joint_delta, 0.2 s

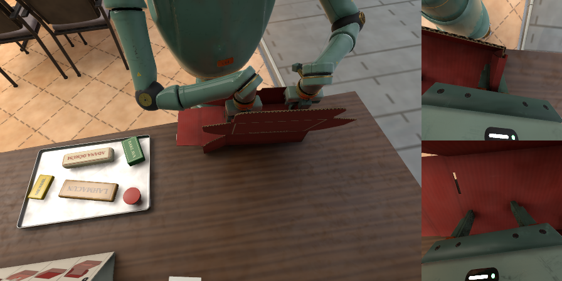R joints 38 10 -69 104 81 -131 130, 324 0 815, 1 0 -100, 14 99 0, 80. L joints 33 39 -53 113 103 -134 91, 325 207 823, -21 6 -98, 28 96 0, 10. Torso joints 357. Base. Camera 730 -213 1482, -49 11 -86, 31 95 -5

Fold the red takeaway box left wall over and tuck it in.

R492501499491482518479501 L543495468477567472534499 B500500500
